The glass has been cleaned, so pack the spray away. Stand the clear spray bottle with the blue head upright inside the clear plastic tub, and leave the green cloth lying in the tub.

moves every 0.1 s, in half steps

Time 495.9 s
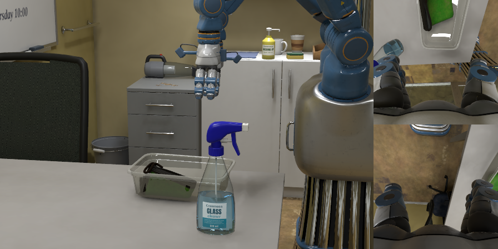C514 R516587752500600500483500402114t500428616i515570617m485570617e569488788 L510571659500600500517500598115t500572616i515429617m485429617e575479677

Li500501500m500501500
L501498494t500495500i500506500m500506500
L501498482t500488500i500512500m500512500
L502496462t500488500i500511500m500511500
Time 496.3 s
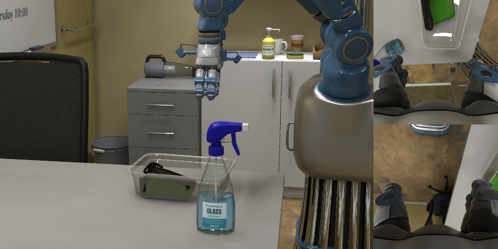C514 R516587752500600500483500402114t500428616i515570617m485570617e568488787 L510570656500600500517500598105t500565617i515437618m485437618e575479677

L503494441t500489499i500511499m500511499
L504492423t500490499i500511499m500511499
L504492412t500489500i500511500m500511500
L504492404t500488500i500512500m500512500
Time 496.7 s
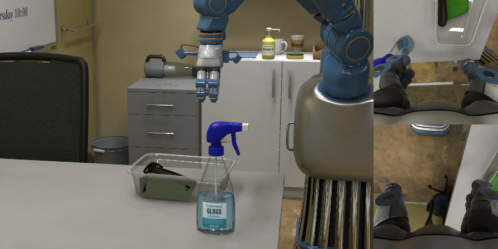C514 R516587752500600500483500402114t500428616i515570617m485570617e568488788 L511569641500600500517500598084t500554616i515448617m485448617e573482672

L505494403t500488500i500511500m500511500
L506494401t500497500i500503500m500503500
L506496401t500489499i500509499m500509499
L504498404t500496500i500503500m500503500
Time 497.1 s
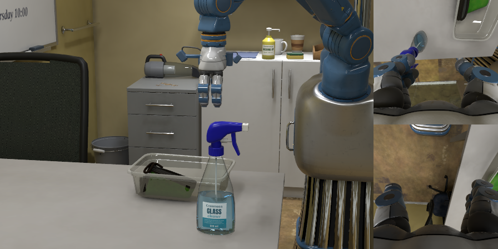C514 R516587752500600500483500402114t500428616i515570617m485570617e568488788 L512568616500600500517499598063t500543616i515458617m485458617e569490665

L502500410t500492499i500506499m500506499
L504502423t500485497i500513498m500513498
L503504437t500501500i500500501m500500501
L502504454i500497501m500497501
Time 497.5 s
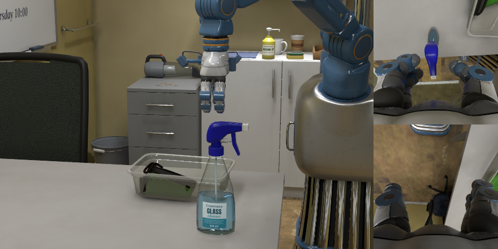C514 R516587752500600500483500402114t500428616i515570617m485570617e568488788 L512568600500600500517500598048t500535615i515464617m485464617e565502656

L502502473i500494501m500494501
L501500487
R502498501 L501500494
hold
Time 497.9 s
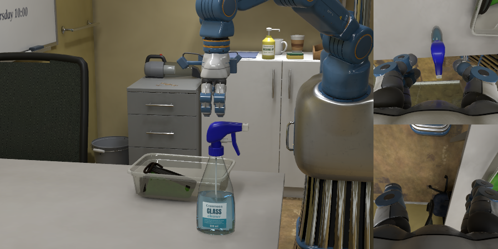C514 R516587752500600500483500402114t500428616i515570617m485570617e569488788 L512569597500600500517500598059t500541616i515460617m485460617e564506654

hold
L500500500t500499500i500501500m500501500
L499508502t500495500i500505500m500505500
L501520503
L500538504t500495500i500505500m500505500
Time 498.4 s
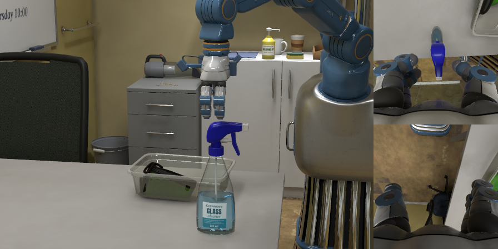C514 R516587752500600500483500402114t500428616i515570617m485570617e569488788 L512571598500600500517500598054t500539616i515462618m485462618e564506654

L499552506500498500500t500498500i500502500m500502500
L500552504t500493498i500506498m500506498
L501544503t500496500i500505500m500505500
L502530501t500496500i500505500m500505500
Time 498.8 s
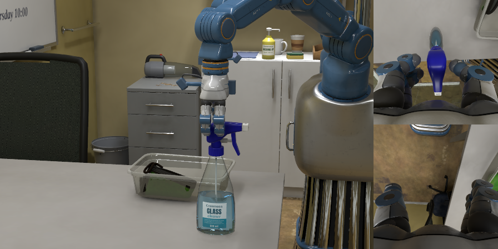C514 R516587752500600500483500402114t500428616i515570617m485570617e569488788 L512582599500600500516500599044t500533615i515467617m485467617e563509654

L500518500t500499500i500501500m500501500
Lt500492498i500506499m500506499
Lt500499500i500501500m500501500
Lt500495499i500505499m500505499
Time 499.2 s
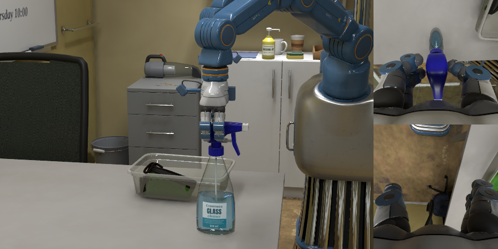C514 R516587752500600500483500402114t500428616i515570617m485570617e569488788 L512584598500600500516500599036t500529615i515471617m485471617e562510653

Lt500499502i500503501m500503501
Lt500497501i500504501m500504501
Lt500497501i500503501m500503501
Lt500495500i500505500m500505500
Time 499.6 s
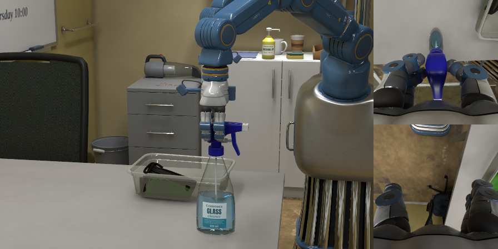C514 R516587752500600500483500402114t500428616i515570617m485570617e569488788 L512584599500600500516500599032t500528616i515473618m485473618e562510653

Lt500501500i500506500m500506500
Li500501500m500506500
Lm500506500
Lm500506500
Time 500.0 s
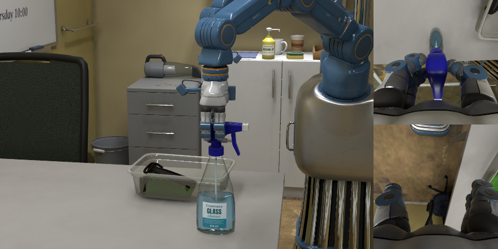C514 R516587752500600500483500402114t500428616i515570617m485570617e569488788 L512584599500600500516500599028t500528616i515476618m485479618e562510653

Lm500506500
Lt500494498i500506498m500505498
Lt500486494i500512495m500509494
Lt500480490i500516492m500514491
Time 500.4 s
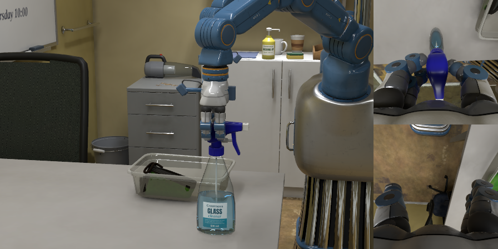C514 R516587752500600500483500402114t500428616i515570617m485570617e569488788 L512584598500600500516500599026t500528616i515477617m484482618e562510653

Li500515492m501514490
Lt500483491i500514493m501514492
Lt500486493i500513494m501512493
hold
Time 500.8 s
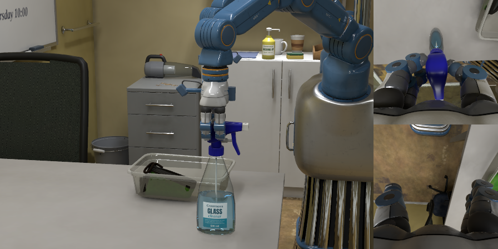C514 R516587752500600500483500402114t500428616i515570617m485570617e569488788 L512584598500600500516500599023t500526615i515478617m484482617e562510653

hold
hold
hold
L503496499
hold
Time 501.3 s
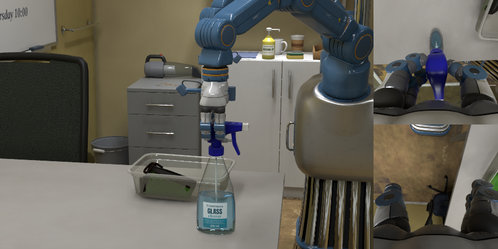C514 R516587752500600500483500402114t500428616i515570617m485570617e569488788 L512584598500600500516500599023t500526615i515478617m484482617e562510653

L502496501
hold
hold
L502484501t500485492i499514493
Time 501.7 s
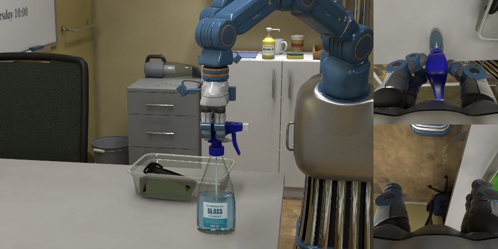C514 R516587752500600500483500402114t500428616i515570617m485570617e569488788 L512584598500600500516500599023t500526615i515478617m484482617e563509653

L501470503t500486493i499513494m502512493
L501450510500502500500t500484492i499514493m502514492
L499432521500506500500t500482490i499516492m502515491
L499422541500518500500t500480488i499518490m502517489
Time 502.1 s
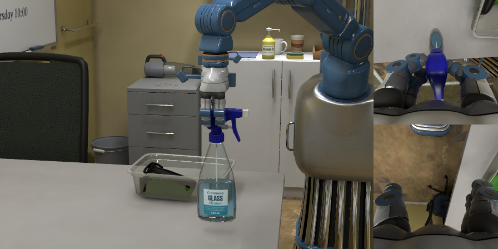C514 R516587752500600500483500402114t500428616i515570617m485570617e569488788 L512575601500600500519500598023t500526615i515478617m484482617e564504656

L496422561500528500500
L496430577500534500500
L494444587500536500500m502517490
L494456592501536498500
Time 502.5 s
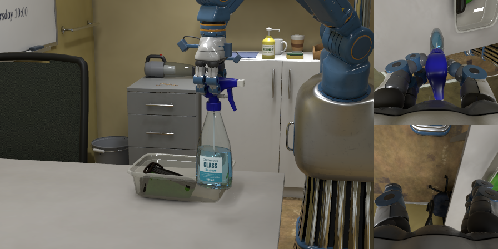C514 R516587752500600500483500402114t500428616i515570617m485570617e569488788 L511560617500600499542501591023t500525615i515478617m484482617e570490664

L493464596501536498500
L493472601500536500500
L493478601500536500500
L493484601503534499500
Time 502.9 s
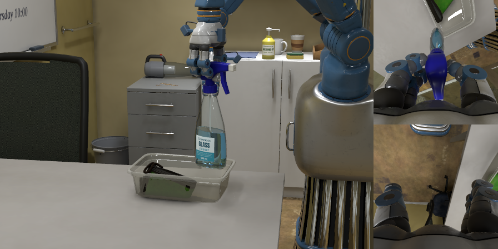C514 R516587752500600500483500402114t500428616i515570617m485570617e569488788 L509554639500600499566501575023t500525615i515478617m484482617e576480672

L493488601503534499500
L493490596500534500500
L495492590500530500500
L497494575501522498500
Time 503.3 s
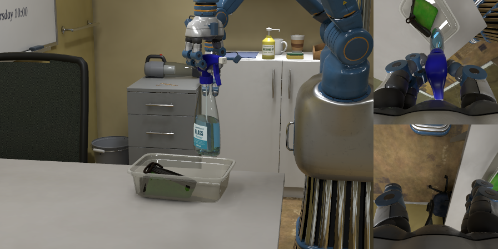C514 R516587752500600500483500402114t500428616i515570617m485570617e569488788 L507553658500600500581501558022t500525615i515478617m484482617e580476677

L497496556501514498500
L498496538
L499496525500502500500
L500496512
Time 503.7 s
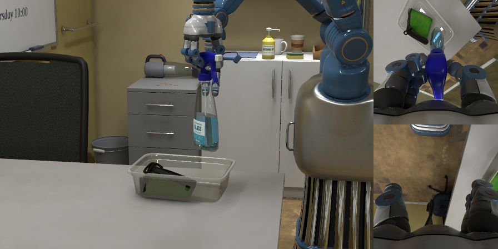C514 R516587752500600500483500402114t500428616i515570617m485570617e569488788 L507553670500600500586500551022t500525615i515478617m484482617e580475679

L500498504
hold
hold
hold
